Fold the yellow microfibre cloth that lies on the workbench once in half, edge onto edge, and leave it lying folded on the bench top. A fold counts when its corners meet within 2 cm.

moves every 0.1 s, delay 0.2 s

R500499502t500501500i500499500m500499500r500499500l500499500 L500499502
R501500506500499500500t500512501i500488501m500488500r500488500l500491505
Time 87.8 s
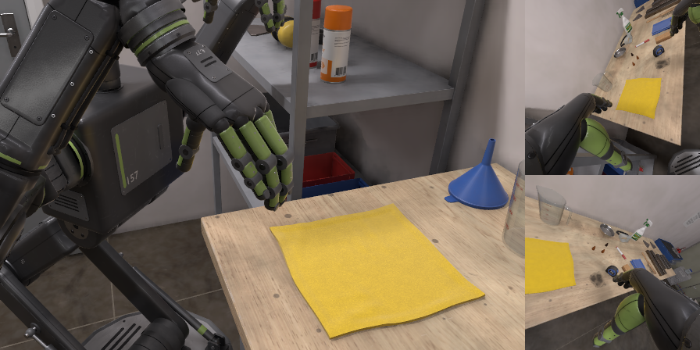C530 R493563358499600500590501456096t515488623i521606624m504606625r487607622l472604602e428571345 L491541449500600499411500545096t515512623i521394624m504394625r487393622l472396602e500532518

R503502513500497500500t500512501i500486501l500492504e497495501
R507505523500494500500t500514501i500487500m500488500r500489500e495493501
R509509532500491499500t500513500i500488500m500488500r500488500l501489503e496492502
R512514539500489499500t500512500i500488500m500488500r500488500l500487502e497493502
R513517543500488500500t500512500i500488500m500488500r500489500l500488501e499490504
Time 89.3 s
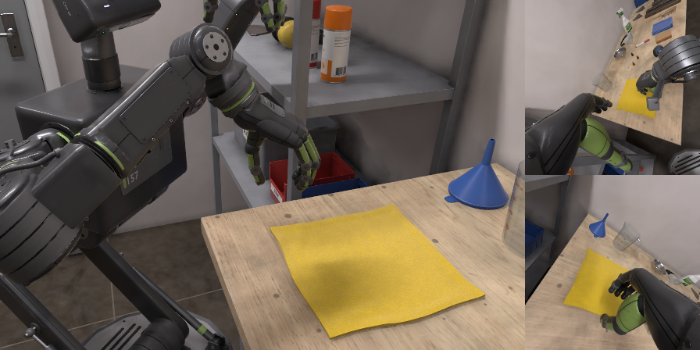C530 R509595410501600500599499511041t515520624i521575625m504575625r488577622l473578610e443575350 L491541449500600499411500545096t515512623i521394624m504394625r487393622l472396602e500532518

R506531523500490499500e512514503
R505528518501492499500e508512502
R503521512501493499500e506511502
R501516508500495500500e505511501
R500509505500497500500
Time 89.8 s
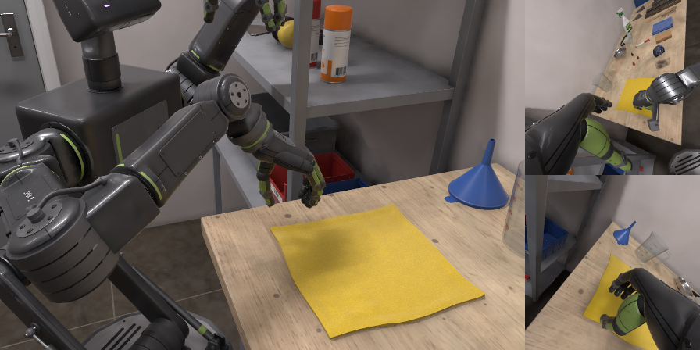C530 R513613422502600501595498530044t515518624i521576625m504576625r488577622l473578610e449583351 L491541449500600499411500545096t515512623i521394624m504394625r487393622l472396602e500532518

hold
R499500501
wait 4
R499498500
hold
hold
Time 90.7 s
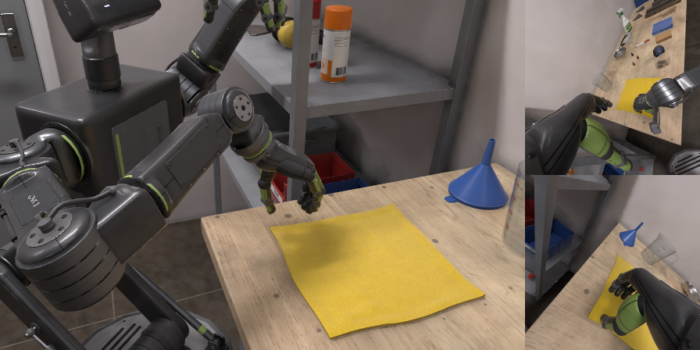C530 R513615423502600501595498532044t515518624i521576625m504576625r488577622l473578610e450585351 L491541449500600499411500545096t515512623i521394624m504394625r487393622l472396602e500532518

R500500501
R502507500
R504514499
R503518499
R501517500
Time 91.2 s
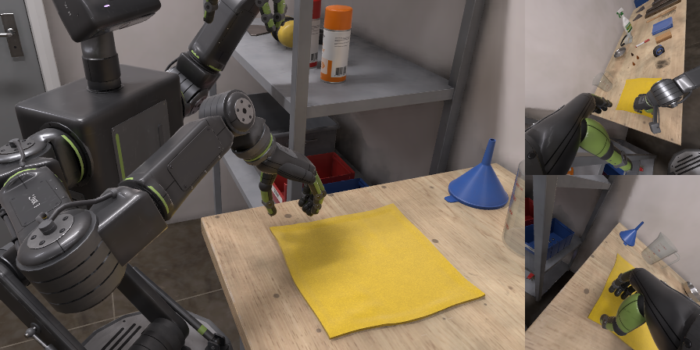C530 R514618422502600501595498532044t515517624i521576625m504576625r488577622l473578610e450587351 L491541449500600499411500545096t515512623i521394624m504394625r487393622l472396602e500532518

R500515500
R500512500
R499509501
R499506501
hold
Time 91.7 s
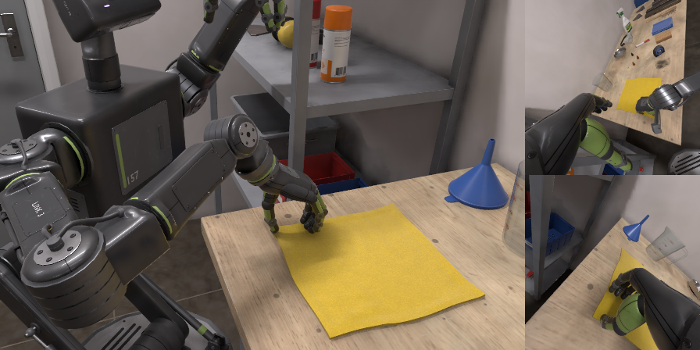C530 R515626422502600501595498532044t515517624i521576625m504576625r488577622l473578610e450591351 L491541449500600499411500545096t515512623i521394624m504394625r487393622l472396602e500532518

hold
Rt500511500i500489500m500488500r500488500l500490500
hold
Rt500511500i500489500m500488500r500487500l500490499
Rt500510500i500489500m500489500r500492500l500488499
Rt500510500i500491500m500495500r500494500l500495500
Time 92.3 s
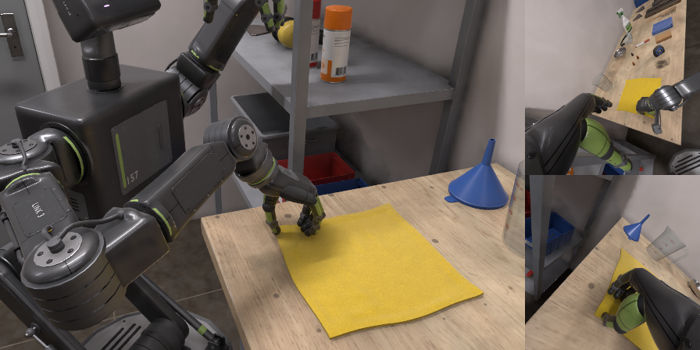C530 R515626422502600501595498532026t515525624i521567625m504566625r488566622l473569610e450591351 L491541449500600499411500545096t515512623i521394624m504394625r487393622l472396602e500532518

Rt501509500i500495500m500494500r500495500l500495500
Rt501504500i500497500l500497500
Ri500499500m500499500r500494500l500493500
Rt501506498i500496499m500498499r500494500l500493500
Rt501507498i500495499m500497499r500495499
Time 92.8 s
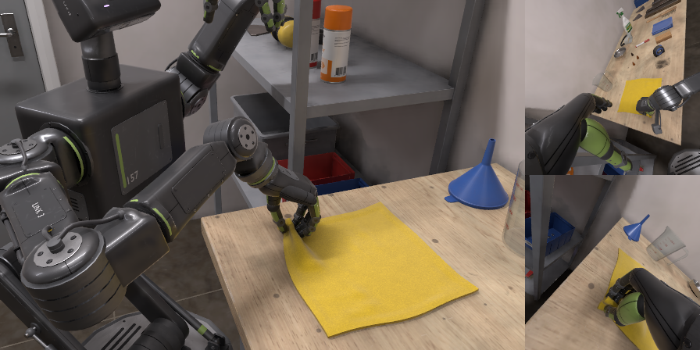C530 R515626422502600501595498532007t515535625i521557625m504557626r487557622l472559609e450591351 L491541449500600499411500545096t515512623i521394624m504394625r487393622l472396602e500532518

hold
hold
Rr500499500l500499500
hold
Rt501504499
Rt500503499i500498499r500499500
Rm500499500
Rt500502500
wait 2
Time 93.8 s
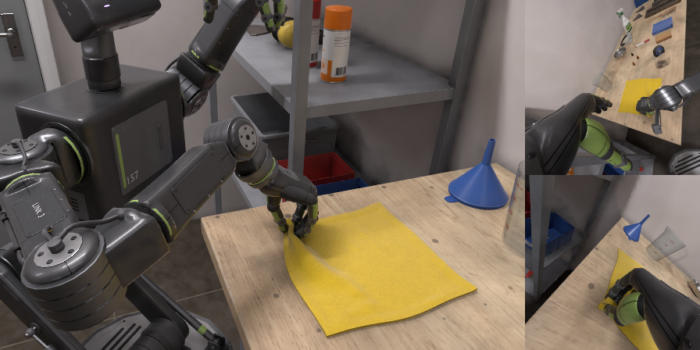C530 R515626422502600501595498532004t515537624i521556625m504556625r487550622l472552609e450591351 L491541449500600499411500545096t515512623i521394624m504394625r487393622l472396602e500532518

Rr500499500l500499500
Ri500498500
R500498501
R501493501
R504486502r500499500
R507479504l501499500
R511477505
R515478507
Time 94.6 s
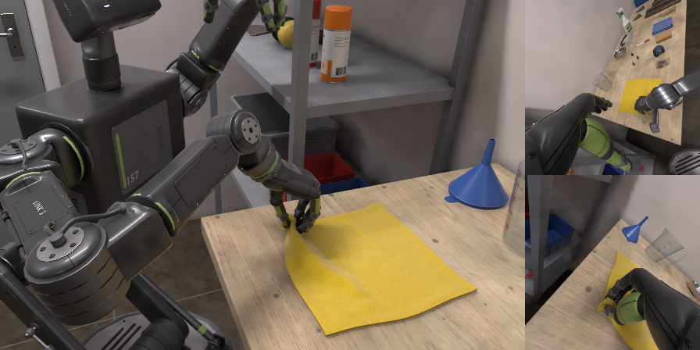C530 R517621423502600501595498532005t515536625i521555626m504556626r487550622l472551609e451588352 L491541449500600499411500545096t515512623i521394624m504394625r487393622l472396602e500532518

R517480507
R516485506499501500500
R511491505
R504496503500500500500t500502500
L498499500
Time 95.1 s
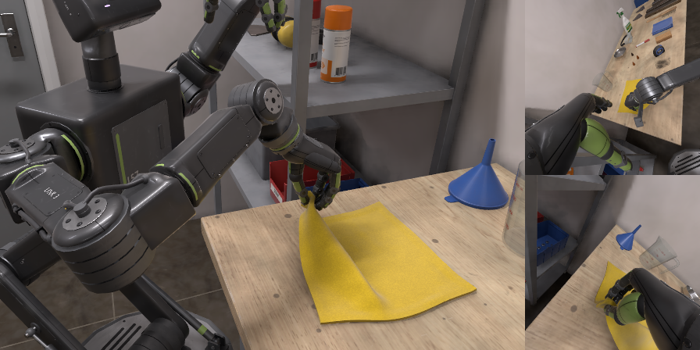C530 R525612426501600500595499531005t515536625i521555626m504556626r487549622l473551609e458583358 L491541449500600499411500545096t515512623i521394624m504394625r487393622l472396602e500532518

hold
R499499500m500498500r500499500
hold
R505497503t500503499i500497500l500499500
R514493508500499500500
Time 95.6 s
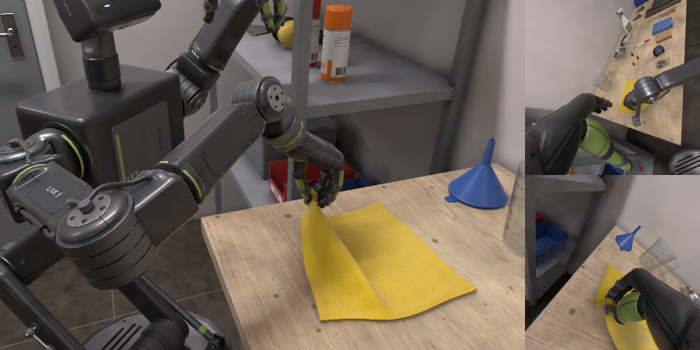C530 R525612426501600501595499531005t515536625i521555626m504555626r487549622l473551609e458583358 L491541449500600499411500545096t515512623i521394624m504394625r487393622l472396602e500532518

R524493513500498500500m500498499r500499500
R531497516500498500500
R533505517499498500500
R531513516499498500500
R526519514500498500500
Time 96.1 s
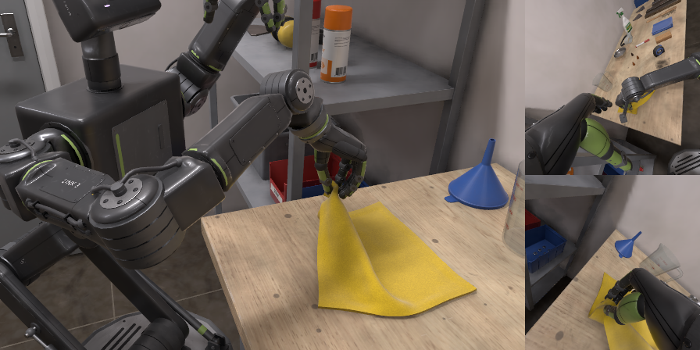C530 R540612433500600500594500535004t515535625i522554626m504554626r487548622l473550609e467583368 L491541449500600499411500545096t515512623i521394624m504394625r487393622l472396602e500532518

R518521510500498500500
R511519506
R506514503500499499500
R504509502t500502499i499500499m500501500r500502500l499502501
R503503502t500494500i500509500m500509501r500511501l497510502
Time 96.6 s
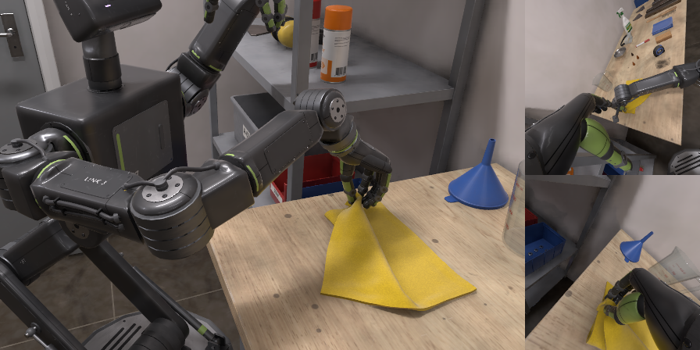C530 R548622437500600500593500537004t515535625i522554626m504554626r487548622l473550609e473588375 L491541449500600499411500545096t515512623i521394624m504394625r487393622l472396602e500532518

R502500502t500486500i500515500m500517500r499522502l498522501
Rt500483500i500517500m500519500r500521500l501525499
Ri500514499m500512499r501513499l502517498
Rm500507499r501508498l502508499
Rr500506499l501503500
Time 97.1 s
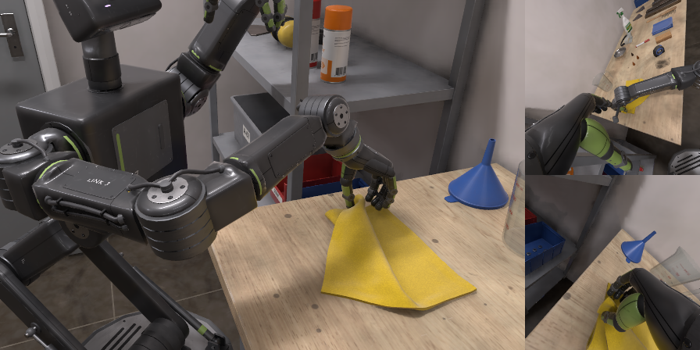C530 R550623438500600500593500537041t514519625i521574625m504574625r487571622l472576609e474589376 L491541449500600499411500545096t515512623i521394624m504394625r487393622l472396602e500532518

Rm500501500
R499497499
R499490498500503500500r500501500
R499481495500507500500
R496475483500511500500
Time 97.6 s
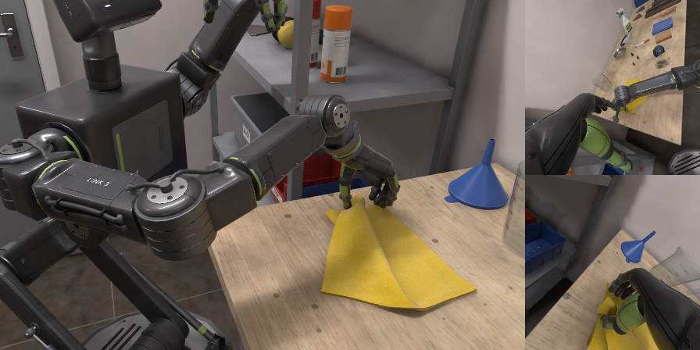C530 R550621437500600500593500536044t514517625i521576625m504576625r487576621l473578610e474588376 L491541449500600499411500545096t515512623i521394624m504394625r487393622l472396602e500532518

R492473470500514499500
R488478459500516499500
R486485451500518500500
R485492448500519500500
R485497448500519499500
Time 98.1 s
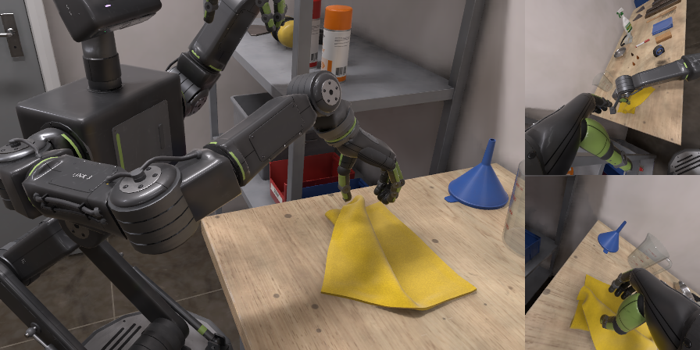C530 R545610417501600500600499505044t514517625i521576625m504576625r487576621l473578610e466581367 L491541449500600499411500545096t515512623i521394624m504394625r487393622l472396602e500532518

R485501449500518500500
R486503450500517500500
R487506455499516500500
R488508462499514500500
R491507471500511500500
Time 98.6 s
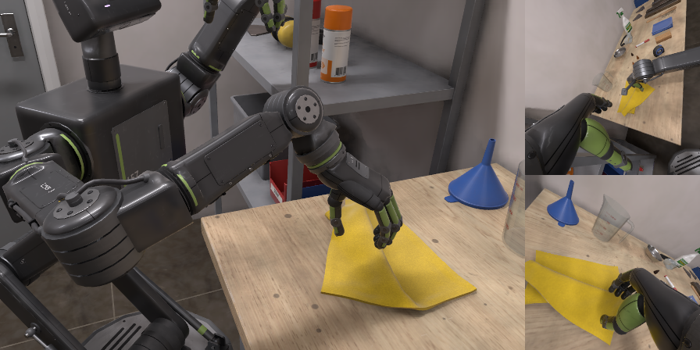C530 R538611392502600500597498476044t514517625i521576625m504576625r487576621l473578610e453581355 L491541449500600499411500545096t515512623i521394624m504394625r487393622l472396602e500532518

R494504481500507500500
R497502491499504500500
hold
hold
hold
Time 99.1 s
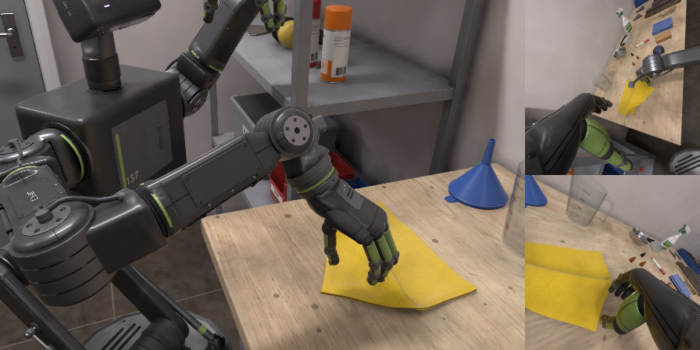C530 R535614383502600499593498464044t514517625i521576625m504576625r487576621l473578610e449583351 L491541449500600499411500545096t515512623i521394624m504394625r487393622l472396602e500532518

hold
hold
R497506506500498500500
R494514510500495500500
R495519509500495500500
R497519505500495500500
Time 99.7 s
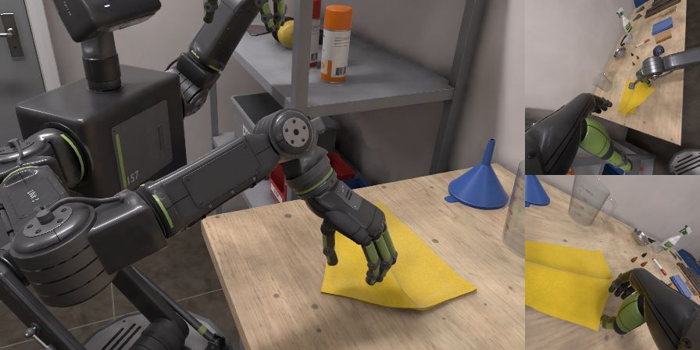C530 R534618385502600499595498468044t514517625i521576625m504576625r487576621l473578610e448584351 L491541449500600499411500545096t515512623i521394624m504394625r487393622l472396602e500532518

R498516502500496500500
R498513502501497500500
R499509501500497500500
R499507501
hold
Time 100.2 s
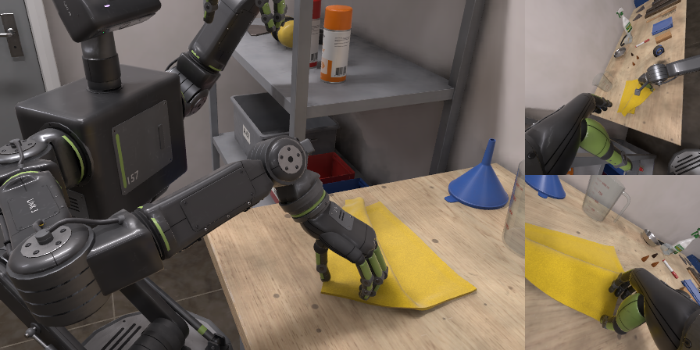C530 R534626386502600499597498474044t514517625i521576625m504576625r487576621l473578610e447589349 L491541449500600499411500545096t515512623i521394624m504394625r487393622l472396602e500532518

hold
Rt501507499i500495500m500494500r500494500l500496500
Rt501513500i500489500m500488500r500488500l500490500
Ri500489500m500488500r500488500l500490500
R500501501t500511500i500488500m500488500r500488500l500490500
Ri500494500m500498500r500495500l500493500
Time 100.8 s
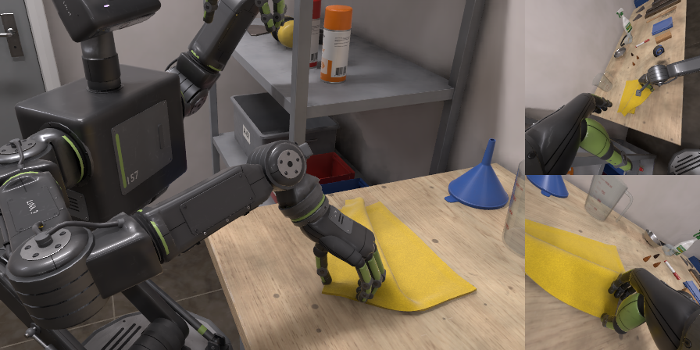C530 R533626386502600499597498474025t515527625i521567625m504566625r487566622l473570610e447589349 L491541449500600499411500545096t515512623i521394624m504394625r487393622l472396602e500532518

Rt500505498i499498499m500499499r500495500l500493499
Rt501508498i499497499m500498499r500496500l500494499
Rr500496500
hold
hold
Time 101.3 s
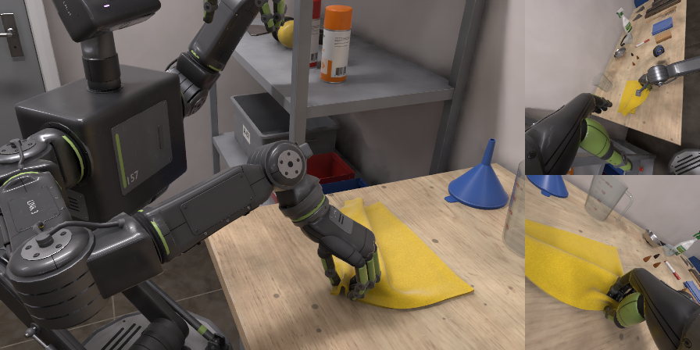C530 R534627386502600499597498474008t515537623i521560625m504560624r487557622l472559609e447589349 L491541449500600499411500545096t515512623i521394624m504394625r487393622l472396602e500532518

Rm500499500r500499500l500499500
hold
Rl500499500
Rt500502499i500498499m500499500r500499500
Rl500499500
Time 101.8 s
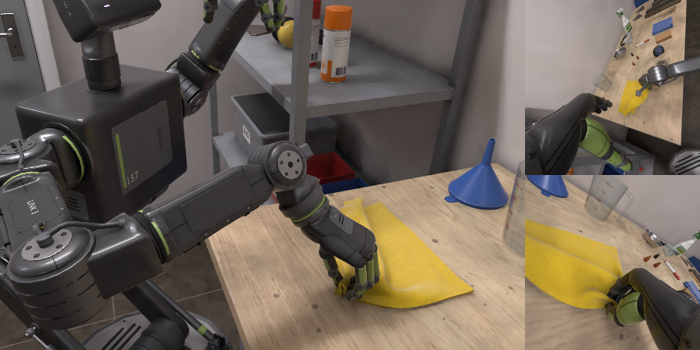C530 R534627386502600499597498474005t516539622i521558625m504558624r487555622l472557609e447589349 L491541449500600499411500545096t515512623i521394624m504394625r487393622l472396602e500532518

Ri500498500
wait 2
R499499500
R500495500500499499500m500499500
R502490500
R505484501499498498500t500502500
R508481501498496496500
R511481501498494495500r500499500
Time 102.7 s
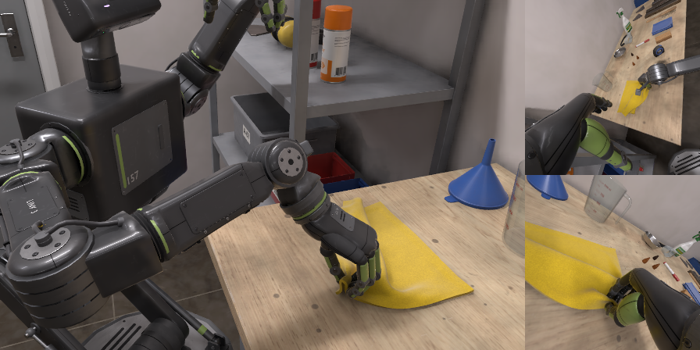C530 R535623386504600499597496476005t515539623i521558625m504558624r487555622l472557609e447588349 L491541449500600499411500545096t515512623i521394624m504394625r487393622l472396602e500532518

R513482500498493495500m500499500l500499500
R513486500498494495500i500498499
R512489500498495496500
R507494500t500502500
R502497501500499499500
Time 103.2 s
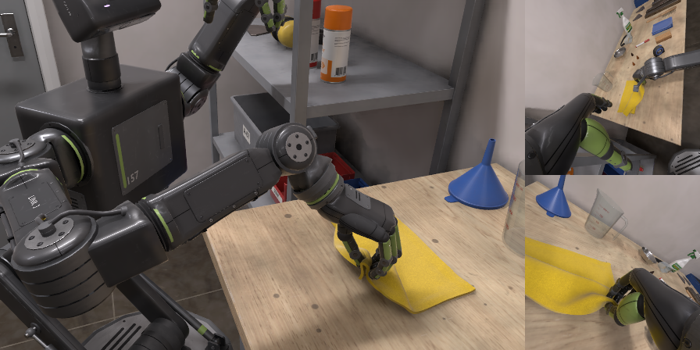C530 R542615386512599496598488487004t516539623i521558625m504558625r487554622l472556609e449586351 L491541449500600499411500545096t515512623i521394624m504394625r487393622l472396602e500532518

Rm500499500
Rt500503499i500497500m500498500r500499500l500499500
hold
R501498501500500499500
R513495500498496497500t500504499i500497499m501498499r500499500l500499500
R527493499497492494500i500497499
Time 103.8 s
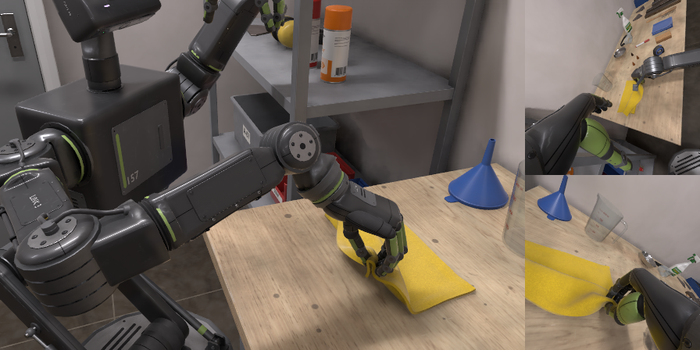C530 R543615386513599496598486488003t515539623i521558625m504557625r487553622l472555609e449586351 L491541449500600499411500545096t515512623i521394624m504394625r487393622l472396602e500532518

R535497499497491492500
R536504499496490491500
R531512499496490492500
R524517498497491492500
R516518499498493494500
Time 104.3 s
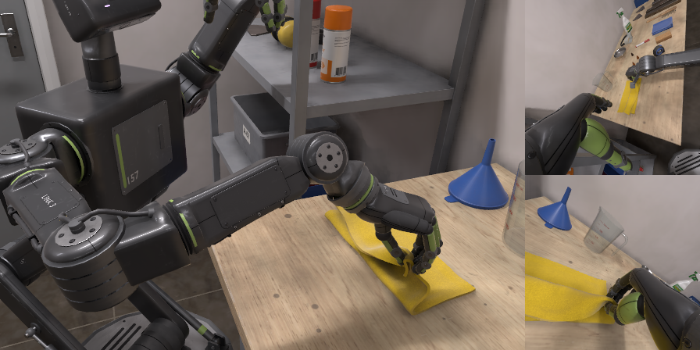C530 R559615385525597494597475504003t516539623i521558625m504556625r487552622l472554609e456590356 L491541449500600499410500545096t515512623i521394624m504394625r487393622l472396602e500532518

R509514500498496496500
R504506501499498497500t500499500i500500499m500501500r500503500l500503501
R502501501500499498500t499492501i500505500m500507500r500508500l500508501
R502498501501500498500t499488501i500509500m500510500r500513500l500512500
R502498501501500498500t499488501r501509500l500508500
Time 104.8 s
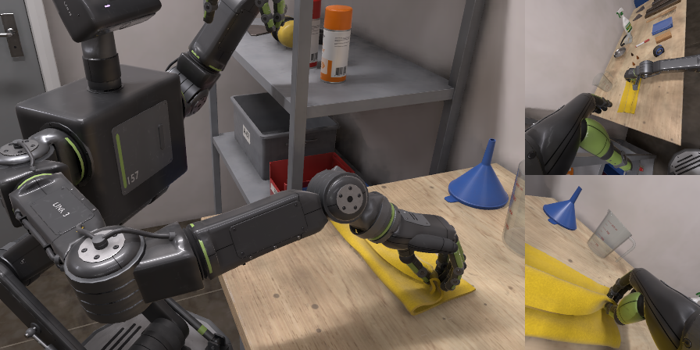C530 R566622384534594493594467514004t516539623i521558625m504557625r487554622l472556609e458595356 L491541449500600499411500545096t515512623i521394624m504394625r487393622l472396602e500532518

Rt500493500r500508500l501508500
hold
hold
hold
R503498502501500497500
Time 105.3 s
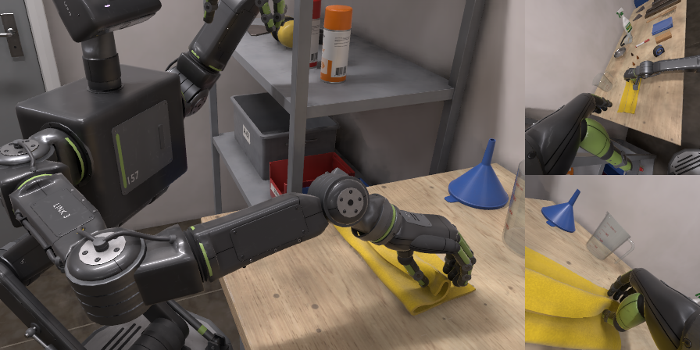C530 R567622384535593494593466513026t515526624i521567625m504567625r487568622l473569610e458595356 L491541449500600499411500545096t515512623i521394624m504394625r487393622l472396602e500532518

R507497503502500495500
R510498505502500496500
R512498508501500496500
R512498513501500496500
R511498518501500496500
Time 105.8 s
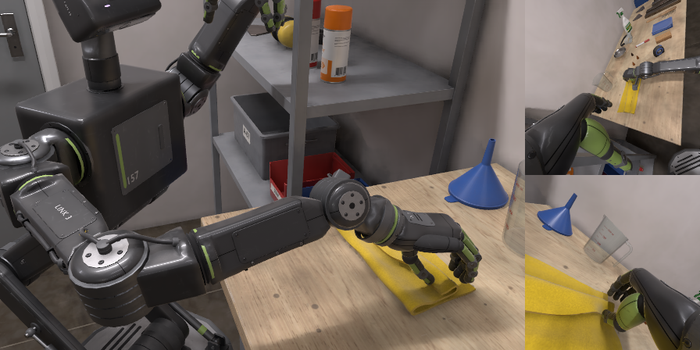C530 R571621386540591496591460512026t515526624i521567625m504567625r487568622l473570609e460597358 L491541449500600499411500545096t515512623i521394624m504394625r487393622l472396602e500532518

R508498523501500497500
R504498528501500497500
R498499534501500497500
R493499537
R490498538
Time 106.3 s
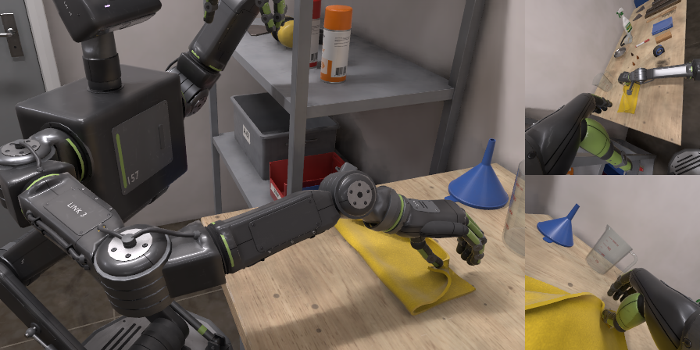C530 R576621398546589498588454512026t515526624i521567625m504567625r487568622l473570609e465599363 L491541449500600499411500545096t515512623i521394624m504394625r487393622l472396602e500532518

R490497537
R491494531
R493489526
R495480517
R495474509
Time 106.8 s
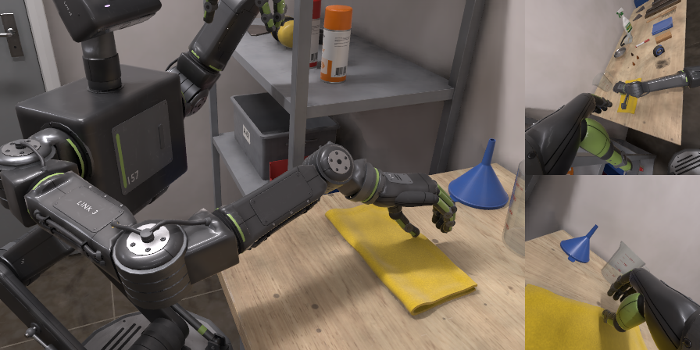C530 R571619418547588498588454511026t515526624i521567625m504567625r487568622l473570609e469599368 L491541449500600499411500545096t515512623i521394624m504394625r487393622l472396602e500532518

R488472502500500501500
R481472496499500503500
R473475492498500505500
R467479491498500506500
R465484490498500506500
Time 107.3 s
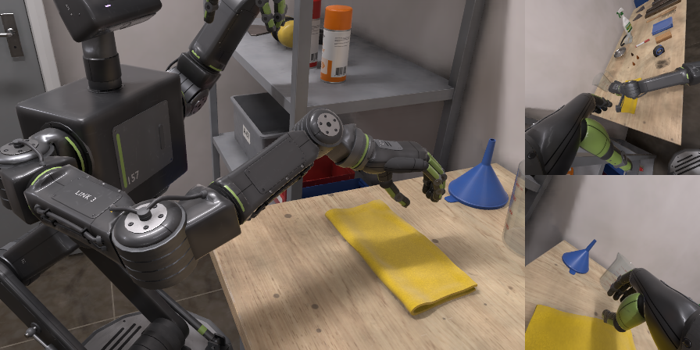C530 R563605418543590497590457512026t515526624i521567625m504567625r487568622l473570609e466589366 L491541449500600499411500545096t515512623i521394624m504394625r487393622l472396602e500532518

R465488490497500506500
R470493492498500506500
R476495494498500505500
R486497497
hold
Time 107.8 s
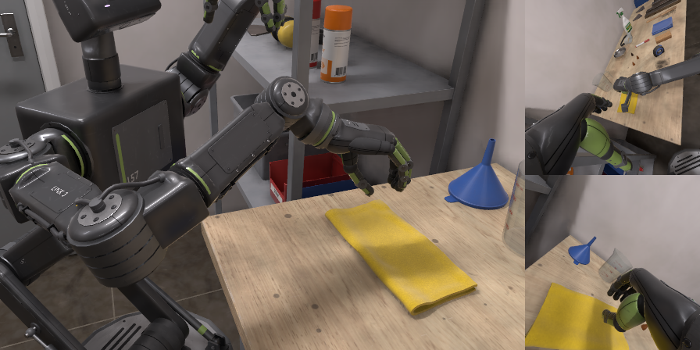C530 R547600413534594494593467513026t515526624i521567625m504567625r487568622l473570609e458583358 L491541449500600499411500545096t515512623i521394624m504394625r487393622l472396602e500532518

hold
hold
hold
hold
hold
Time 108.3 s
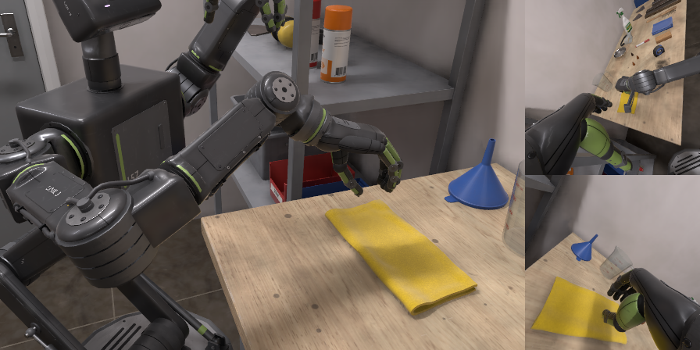C530 R546599413533594493594468514026t515526624i521567625m504567625r487568622l473570609e458583358 L491541449500600499411500545096t515512623i521394624m504394625r487393622l472396602e500532518

hold
hold
hold
hold
hold
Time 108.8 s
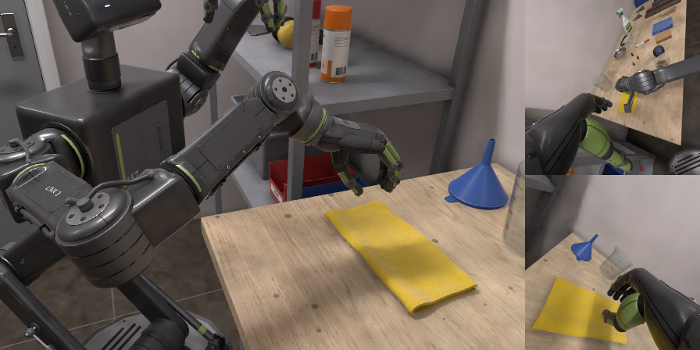C530 R546599413533594493594468514026t515526624i521567625m504567625r487568622l473570609e458583358 L491541449500600499411500545096t515512623i521394624m504394625r487393622l472396602e500532518

R499499500
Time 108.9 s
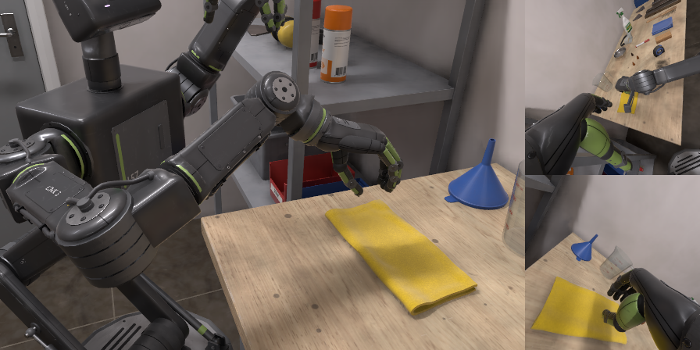C530 R546599413533594493594468514026t515526624i521567625m504567625r487568622l473570609e458583358 L491541449500600499411500545096t515512623i521394624m504394625r487393622l472396602e500532518

done
